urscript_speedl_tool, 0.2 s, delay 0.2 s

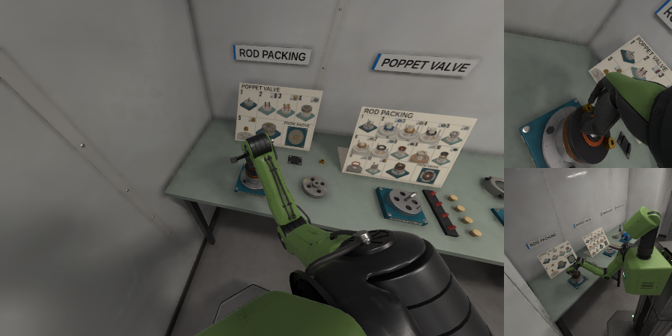R -12 524 493, 6 99 8, -28 -6 96, 10, tips 18 29 106, 18 65 108, 6 44 74, -10 40 66. Base. Head -26 49. Camera 629, 0 75 66, 100 0 0

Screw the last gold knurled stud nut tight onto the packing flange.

speedl(in_tool([0.003, -0.002, 0.001, 0.00, 0.00, 0.00]), a=5)
rq_move(231)
set_thumb([0.000, 0.000, 0.000])
set_index([0.005, -0.013, 0.001])
set_middle([0.000, 0.000, 0.000])
set_ring([0.000, 0.000, 0.000])
set_base([0.000, 0.000, 0.00])
set_head([0.00, 0.00])
